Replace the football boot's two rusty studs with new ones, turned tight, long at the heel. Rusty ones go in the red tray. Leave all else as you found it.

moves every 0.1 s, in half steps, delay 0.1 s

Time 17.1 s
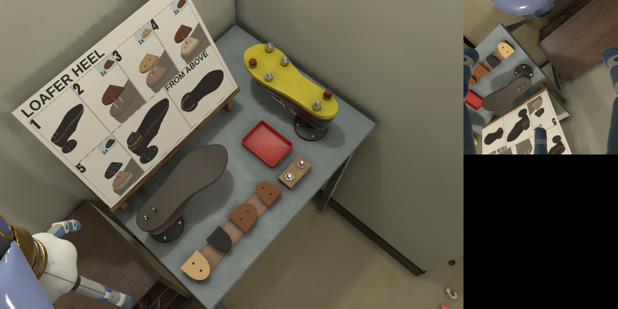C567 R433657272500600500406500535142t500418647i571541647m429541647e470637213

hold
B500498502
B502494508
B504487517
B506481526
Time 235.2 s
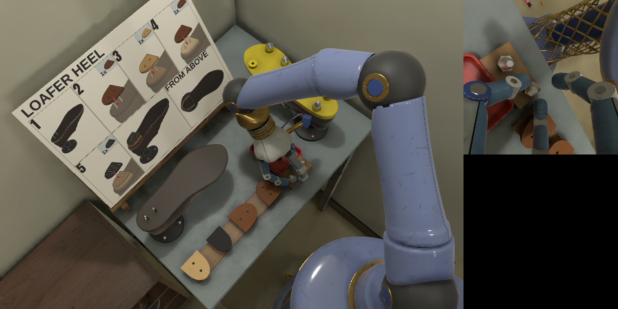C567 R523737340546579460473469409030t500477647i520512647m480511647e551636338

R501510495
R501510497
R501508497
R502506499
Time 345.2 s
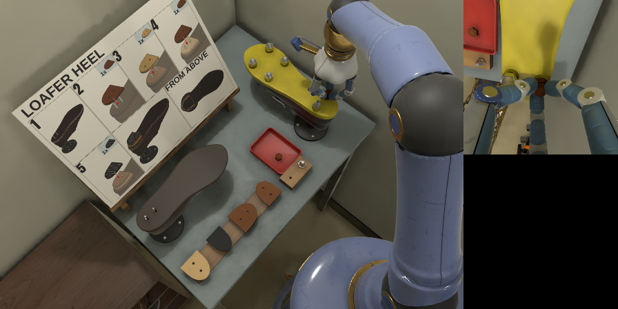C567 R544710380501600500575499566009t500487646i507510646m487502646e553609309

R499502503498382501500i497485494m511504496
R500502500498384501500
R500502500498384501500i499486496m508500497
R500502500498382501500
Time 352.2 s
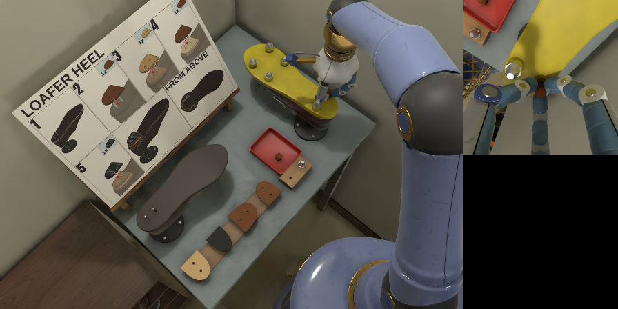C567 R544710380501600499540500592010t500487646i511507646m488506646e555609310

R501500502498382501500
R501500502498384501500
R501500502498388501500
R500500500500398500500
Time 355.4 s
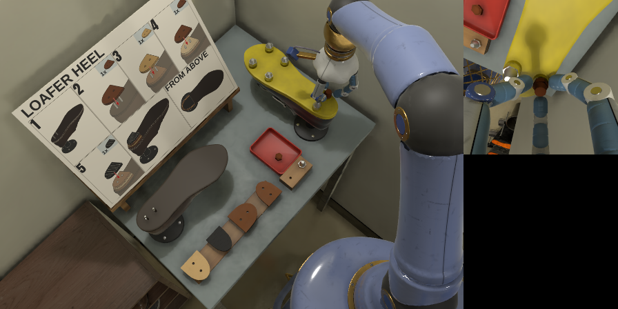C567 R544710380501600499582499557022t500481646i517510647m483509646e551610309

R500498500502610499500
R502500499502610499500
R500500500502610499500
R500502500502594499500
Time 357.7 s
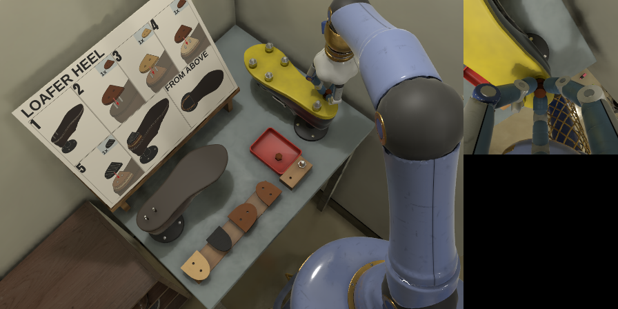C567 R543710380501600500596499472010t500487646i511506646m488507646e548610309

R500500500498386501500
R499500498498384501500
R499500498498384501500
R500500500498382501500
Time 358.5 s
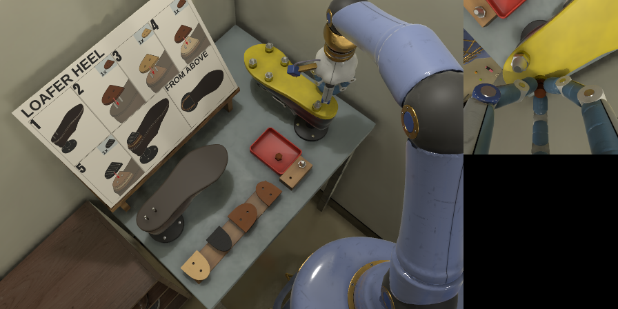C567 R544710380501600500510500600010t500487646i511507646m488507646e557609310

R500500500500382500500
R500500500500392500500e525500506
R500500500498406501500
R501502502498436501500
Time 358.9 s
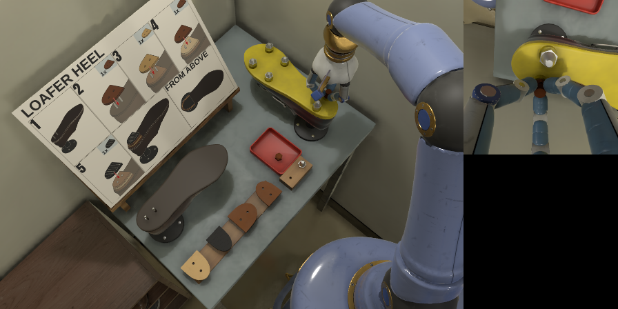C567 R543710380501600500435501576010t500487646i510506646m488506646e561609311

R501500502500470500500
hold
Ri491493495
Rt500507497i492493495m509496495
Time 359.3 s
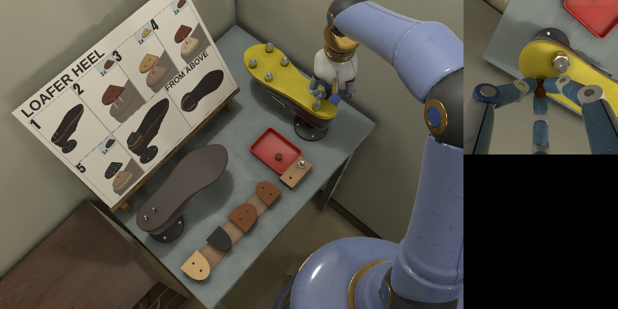C567 R543710381501600500421501561010t500486646i511506646m488506646e562609311

Rt500503499i496497498m504498498
Rt500499500i500501500m499500500
Ri500501500
R500502500t500498500i501501500m498501500
Rt500498500i501501500m498501500
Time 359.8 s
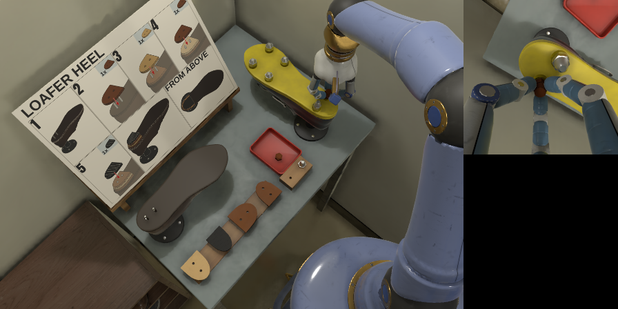C567 R543710381501600500421501561014t500484646i513507646m487507646e562609311

Rt500497500i502502500m497502500
hold
Rt500499500i502501500m499501500
Ri502501500m499500500
Rt500499500i502501500m499500500
R500498500500510500500
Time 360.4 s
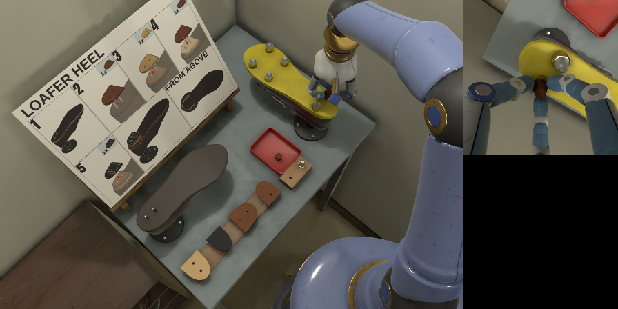C567 R543710381501600500421501561019t500482646i515509647m484509646e562609311

R500494500500526500500m499501500
R500494500500556500500
R500496500500586500500i501500500
R500500500502604499500
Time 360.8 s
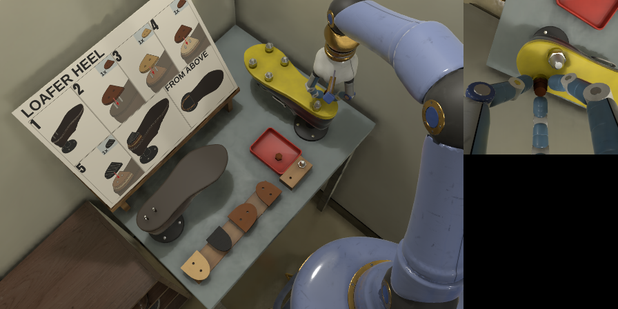C567 R544710381501600500435501576022t500481646i516509647m483509646e561609311

R501500502502610499500
R500498500502610499500
R500498500500612500500m500500501
R500500500500612500500
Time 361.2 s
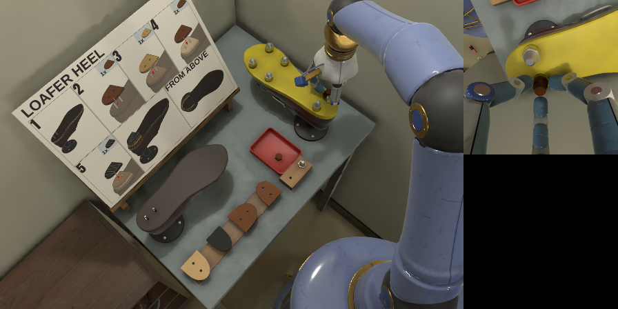C567 R544710380501600500506500600022t500481646i517509647m483510646e557609310

R500502500502612499500
R500500500502612499500
R500500500502610499500
R500500500502612499500
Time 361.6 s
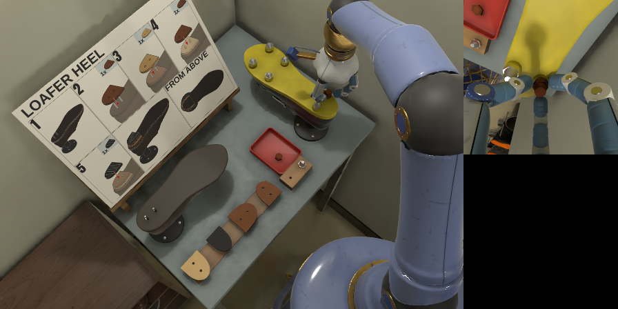C567 R544710380501600499576500565023t500481646i517509647m483510647e553609309

R500500500502612499500
R500500500502610499500e486502497
R500500500502610499500
R500502500502592499500
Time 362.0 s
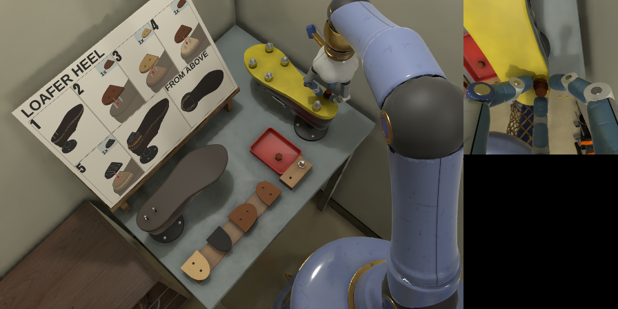C567 R543710380501600499599499490023t500481646i517509647m483510647e549610309

R499504498500566500500
R500504500500538500500
hold
hold
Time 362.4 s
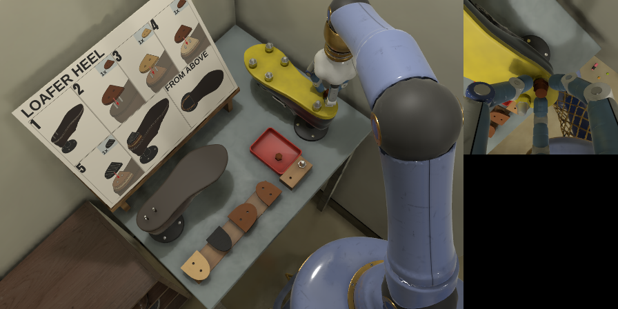C567 R543710380501600499582499443023t500481646i517509647m483510647e546610309

Ri499500500m501499500
R500500500500500500500t500504501i496498500m505497500
hold
Rt500505500i496498500m505497500
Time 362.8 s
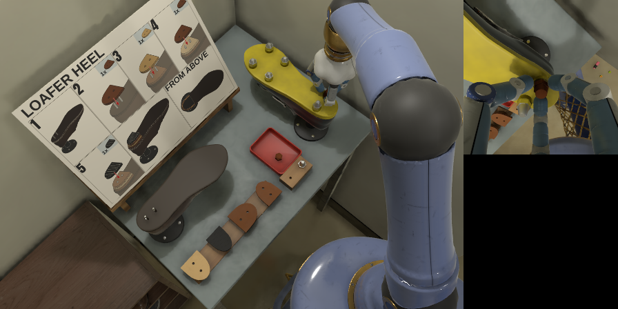C567 R543710380501600499581499441017t500484647i515508647m486508647e546610309

Rt500506500i495497500m501500500
Rt500506500i499500500m501500499
Rt500503498i496498498m506497497
Rt500506496i492495495m511493494
Rt500508495i489493493m514492493
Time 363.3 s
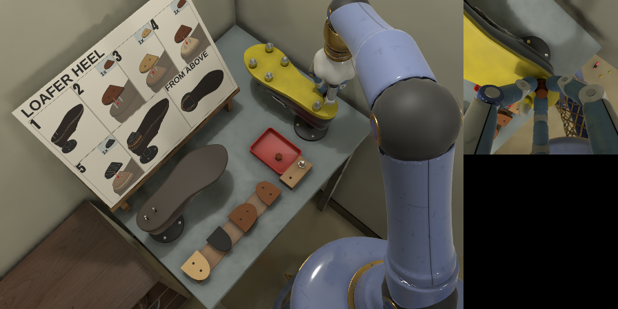C567 R543710380501600499581499442013t500486647i513508647m487507647e546610309

R500500500500480500500t500506497i492495496m510494495
R500500500500448500500m509495495
R500500500500416500500
R500500500498396501500i492495496m510495495
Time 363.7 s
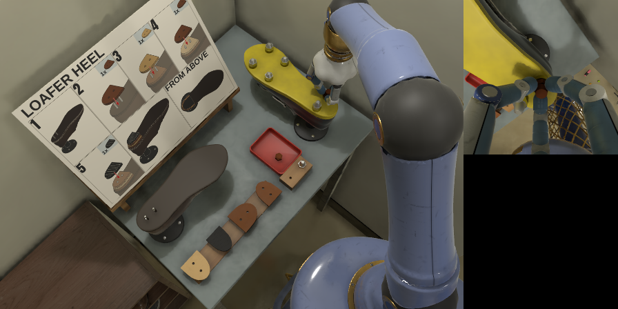C567 R543710380501600499596499472012t500487647i512507646m487507647e548610309

R501500502498388501500t500507496i491495495m511495494
R501500502498384501500t500508496i490494494m512494494
R500500500498384501500m513494494
R501500502498382501500
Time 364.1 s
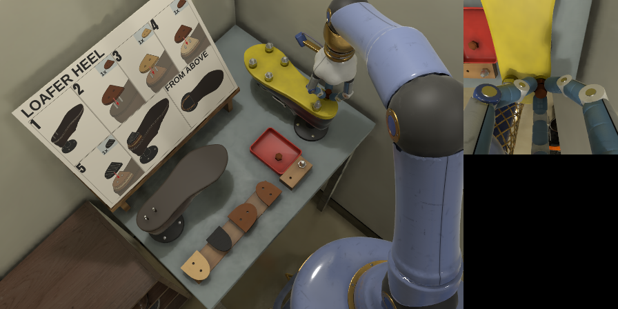C567 R544710380501600499586499551012t500486646i512507646m487506647e552610309

R501500502498384501500
R500500500498386501500t500509496
R500500500498386501500
R501500502498384501500
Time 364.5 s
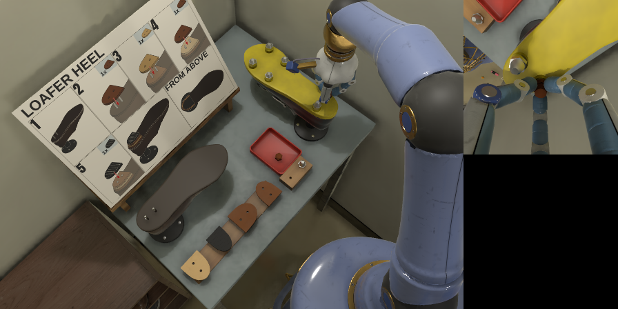C567 R544710380502600499520500598011t500486646i512506646m488506647e556609310

R501500502498384501500e527500507
R498500501498384501500
R500500500498394501500
R500500500498406501500
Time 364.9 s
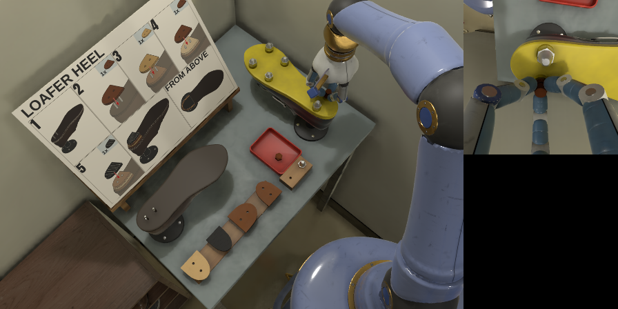C567 R544710381502600500449501586011t500486647i512506646m488506647e560609311

R498500501500436500500
R498500501500470500500
hold
hold
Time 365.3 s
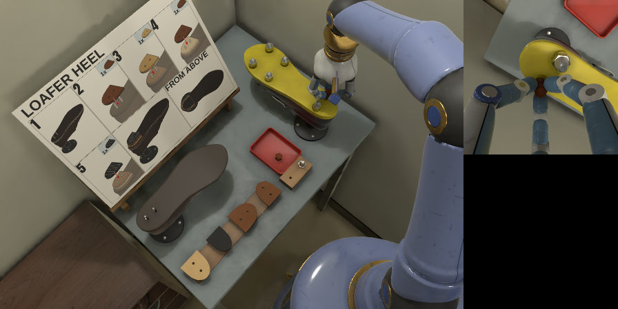C567 R544710381502600500421501561011t500486647i512506646m488506647e562609311

Ri491496495m511495494
Rt500504498i495498498m505498497
Rt500499500i501500500m500500501
Rm499500500
Rt500499500i501501500m499501500
R500502500t500498500i502501500m499501500
Rt500497500i503502500m497502500
Rt500496500i503502500m497503500
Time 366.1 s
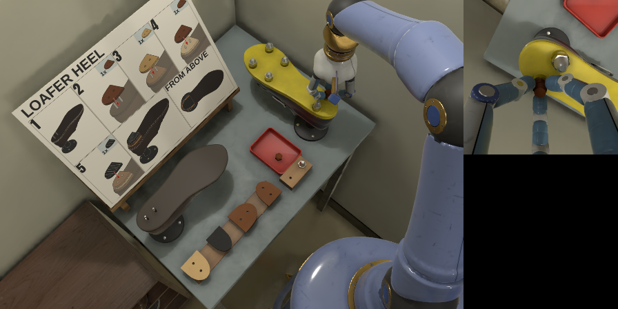C567 R543710381501600500421501561017t500483647i515507646m486507647e562610311

Ri501501500
Rt500499499i500501500m498502499
Ri500501500
R500496500500510500500
R500494500500526500500
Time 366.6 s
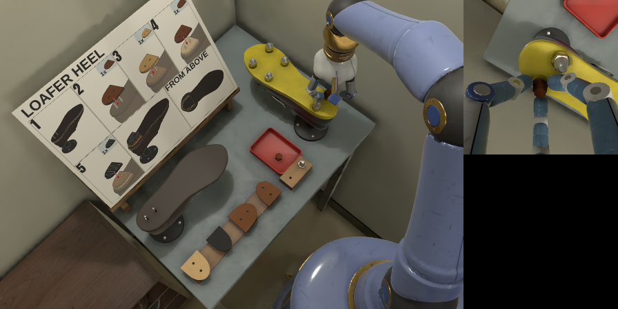C567 R543710381501600500421501562022t500481646i516509646m483510646e562609311

R500494500501554502500
R500498500502586499500
R502500499502604499500
R500500500502610499500
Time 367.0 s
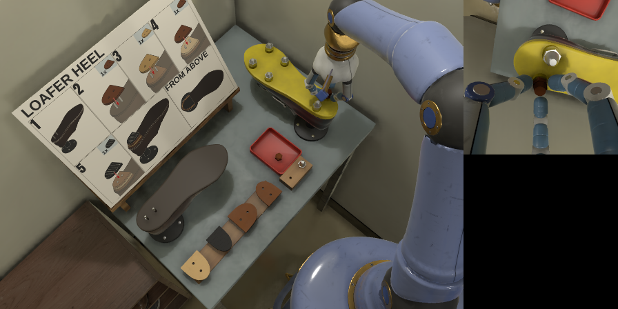C567 R544710381501600500458501591023t500481646i516509646m483510646e559609310

R502500499500612500500
R500500500500610500500
R500500500502610499500
R500500500502610499500
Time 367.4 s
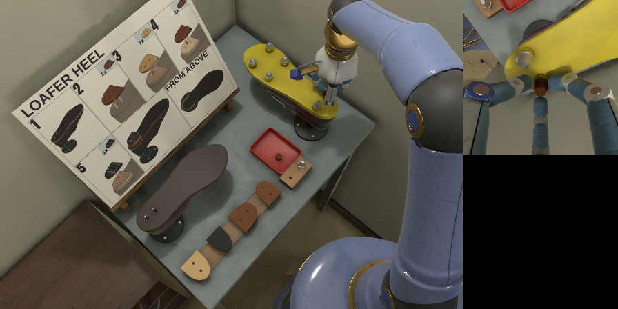C567 R544710380501600499526501596023t500481646i516509646m483510646e556609310

R500500500502612499500
R500500500502612499500
R500500500502612499500e488500496
R502500499502612499500
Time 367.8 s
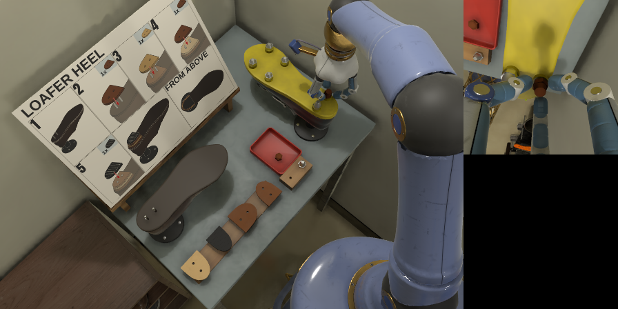C567 R544710380501600499592499539023t500481646i516509646m483510646e551609309

R502500499502612499500
R499498498502610499500
R498500501502594499500
R501504502502566499500
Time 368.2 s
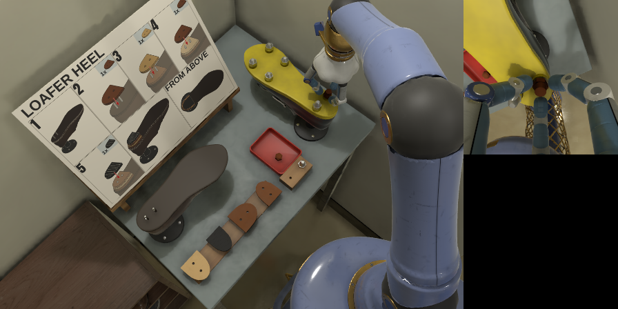C567 R543710380501600499593499462023t500481646i516509646m483510646e547610308

R501506502500538500500
R500502500
hold
hold
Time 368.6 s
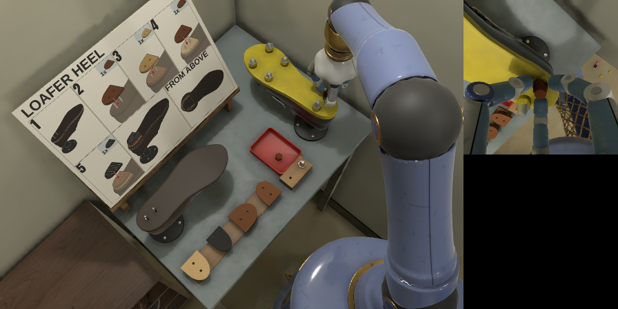C567 R543710380501600499581499441023t500481646i516509646m483510646e546610309

hold
Rt500504500i496498500m504498500
hold
hold
Rt500504500i496498500m504498500
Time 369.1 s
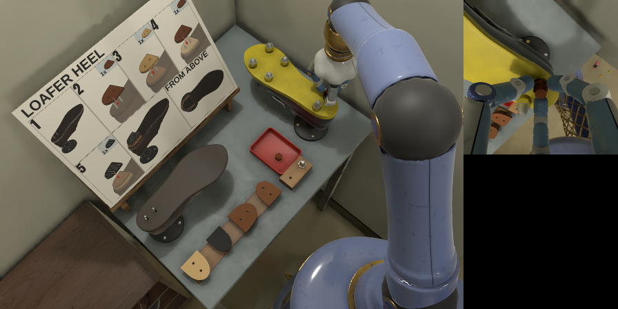C567 R543710380501600499581499442016t500484646i514508646m486508646e546610309

Ri496498500m504498500
Rt500500501i499500500m501500500
R500500500500480500500t500502498i496497497m504497497
R500502500500448500500t500505497i492495495m508495495
R500500500500418500500t500508496i489493494m511494494
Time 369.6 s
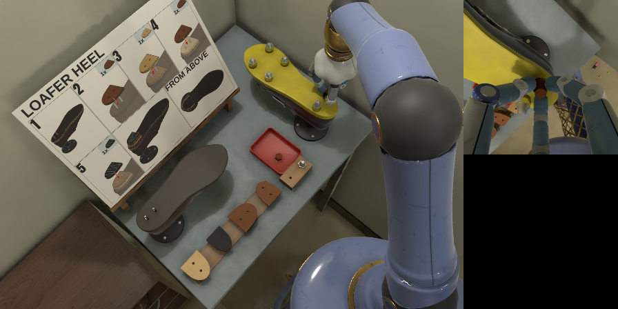C567 R543710380501600499584499446014t500485647i512508647m486508647e546610309

R500500500498398501500
R500500500498388501500t500506497i492495495m509496495
R500500500498384501500
R500500500498384501500t500503498i495496497m506498497
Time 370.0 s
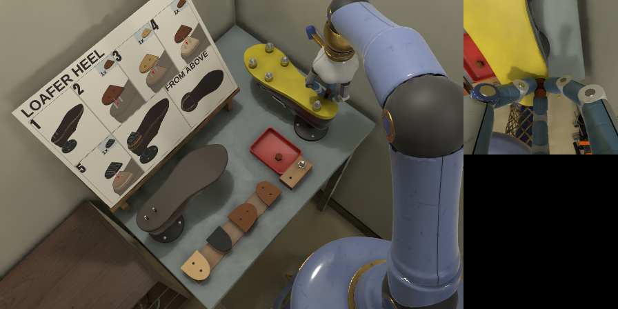C567 R544710380501600499598499522011t500486646i511507646m487507646e551610309

R500500500498384501500
R500500500498384501500
R500500500498384501500
R500500500498384501500
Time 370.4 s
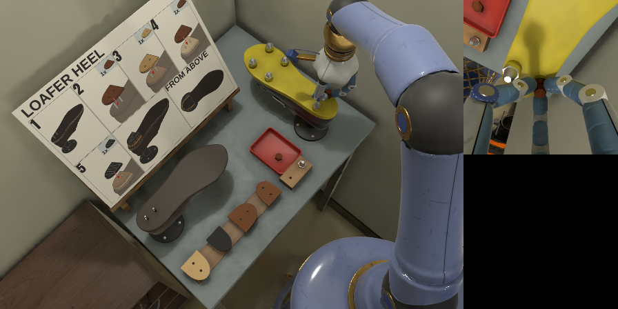C567 R544710380502600499550500587012t500486645i512506646m487507646e555609310

R500500500498382501500e526500505
R500500500498382501500
R500500500498384501500
R500502500498394501500
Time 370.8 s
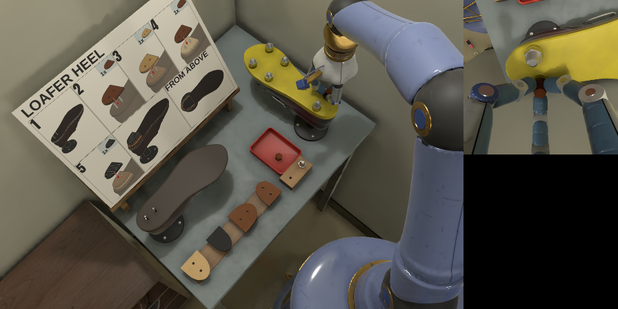C567 R544710381501600500468501595012t500485645i512506646m488507646e560609311

R502502499498406501500
R503500501500436500500
R501500502500470500500
hold
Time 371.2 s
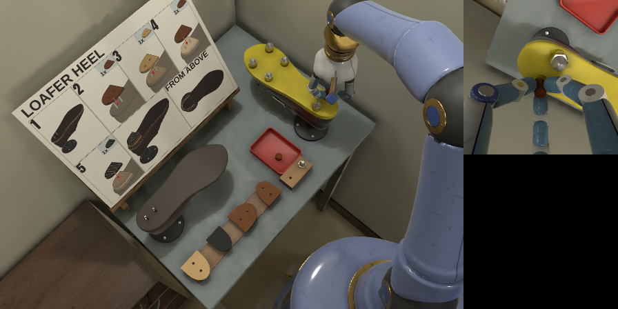C567 R543710381501600500423501564012t500486645i512506646m488507645e562609311

hold
Rt500503499i496498498m503499499
Rt500501500i499499500m501500500
Rt500499500i501500500m499500500
Rt500498500i501501500m499501500
R500502500t500498500i502501500m498501500
hold
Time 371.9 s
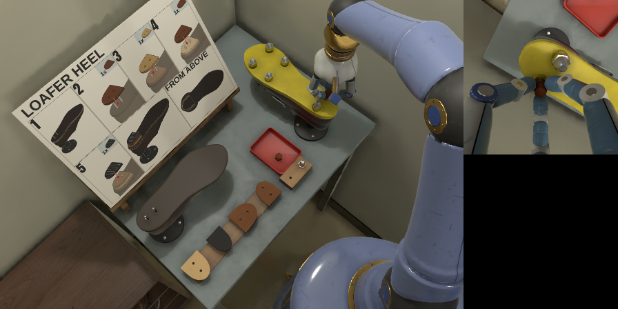C567 R544710381501600500421501561014t500484646i513507646m487507646e562610311

Ri501501500
hold
R500498500500504500500
R500496500500518500500
R500494500500538500500i501501500m499501500
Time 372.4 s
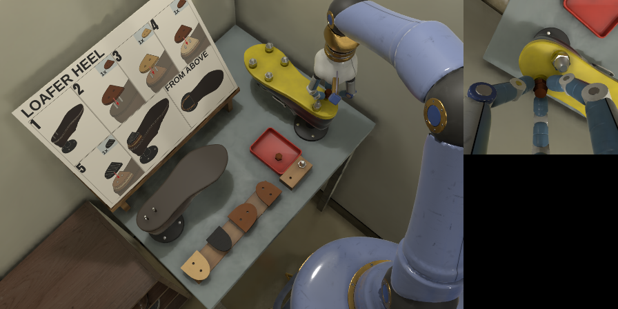C567 R544710381501600500422501562017t500483646i515508646m486508646e562610311

R500496500502570499500t500499500i502501500m498501500
R500498500502596499500t500498500
R500500500502610499500t500498501m498501501
R500500500500610500500
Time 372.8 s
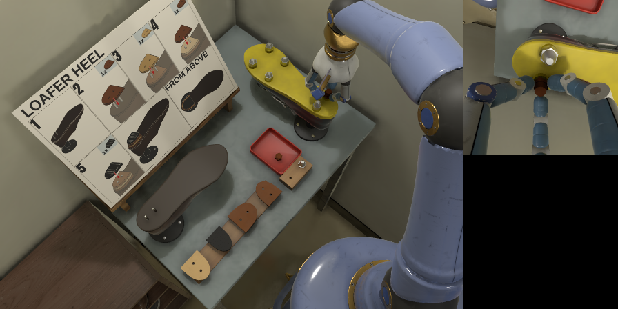C567 R544710381501600500458501591020t500482646i516509646m484509646e559609310

R500500500500610500500i500501501
R500500500502612499500i500501500
R500500500502612499500
R500498500502612499500e488500496
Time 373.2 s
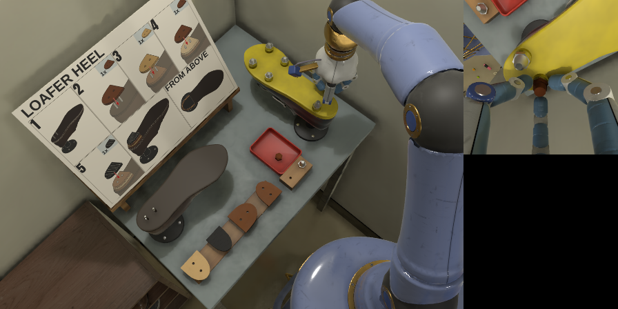C567 R544710380501600499544500590023t500481647i517510647m483510647e554609310

R500498500502612499500
R500500500502610499500
R500500500502610499500
R500500500502612499500
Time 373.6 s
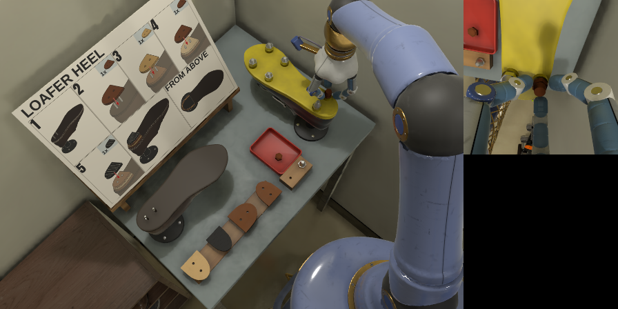C567 R543710380501600499595499530023t500481647i516510646m483510647e551610309

R500500500502612499500
R500500500502604499500
R500502500502580499500
R500504500500552500500
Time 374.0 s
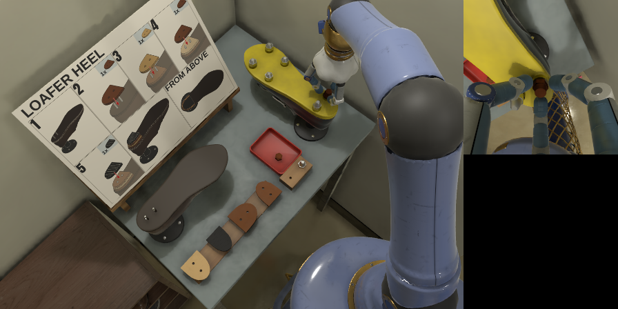C567 R543710380501600499590499456023t500481647i516510646m483510647e547610308

R500504500500524500500
hold
R499500498500500500500
hold
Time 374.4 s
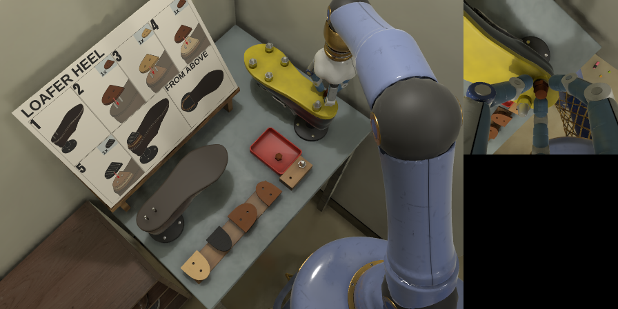C567 R543710380501600499581499441023t500481647i516510646m483510647e546610309

R500500500t500504500i498499500m503498500
Rt500505500i497498500m505497500
Rt500505500
Rt500505500i496498500m505497500
Rt500501499i496498500m500500499
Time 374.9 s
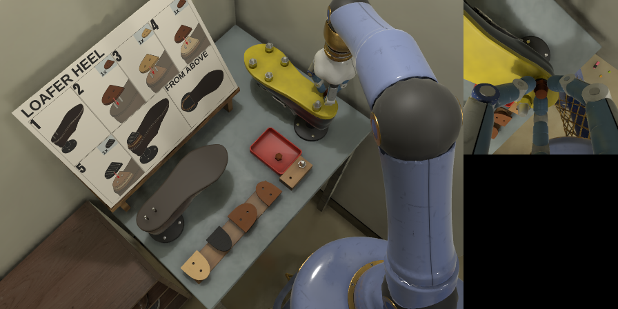C567 R543710380501600499581499442016t500485647i514508646m486508647e546610309

Rt500501499i500499500m502499499
Rt500505498i496497498m507496497
Rt500508497i493496496m511494495
R500500500500492500500
R500500500500464500500i493496496
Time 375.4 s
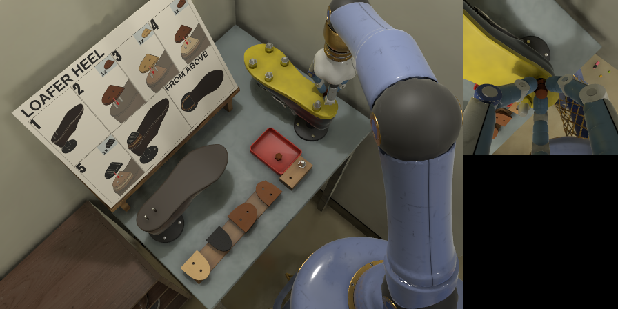C567 R543710380501600499582499442013t500487647i513508646m487507647e546610309

R500500500500432500500
R500500500500406500500t500506497
R500500500498390501500t500507497i493495496m510494495
R503500501498386501500t500508496i492495495m512493494
